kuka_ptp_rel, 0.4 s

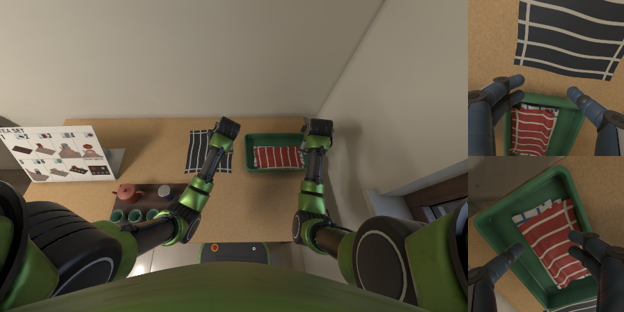R joints 10 9 101 -8 -70 -169, 579 -324 904, 2 -1 -100, -94 35 -2, 59, tips 0 -39 146, 12 37 147, -12 38 147. L joints -24 13 97 -21 -74 -149, 571 41 907, 2 0 -100, 99 12 2, 56, tips 0 37 145, 12 -36 147, -12 -36 147. Torso joints 667. Base. Camera 99 1 1655, 48 1 -88, 2 -100 0

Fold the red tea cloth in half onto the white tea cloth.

R: PTP_REL {A1 -0.66, A2 -0.16, A3 -2.71, A4 -0.99, A5 4.93, A6 0.62}
R: GRIP(52.7)
R: SET_thumb({thumb_x 0.0, thumb_y 1.6, thumb_z 0.5})
R: SET_index({index_x 0.0, index_y -2.0, index_z -0.5})
R: SET_middle({middle_x 0.0, middle_y -2.0, middle_z -0.5})
L: PTP_REL {A1 -4.93, A2 3.65, A3 -6.89, A4 -3.55, A5 3.10, A6 4.82}
L: GRIP(52.9)
L: SET_thumb({thumb_x 0.0, thumb_y -3.1, thumb_z -0.7})
L: SET_index({index_x 0.0, index_y 0.6, index_z 0.0})
L: SET_middle({middle_x 0.0, middle_y -0.3, middle_z 0.0})
